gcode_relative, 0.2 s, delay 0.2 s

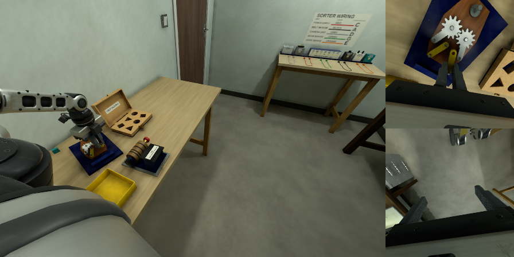R 302 -295 466, 0 0 -100, 0 100 0, 110. L 241 636 57, 0 0 -100, 96 28 0, 12. Base. Head 34 42. Camera 109 47 538, 62 42 -66, 57 -82 0

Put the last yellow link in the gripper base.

T2 G91 G1 X-0.1 Y0.1 Z-4.1 A0.0 B0.0 C0.0 S0.0
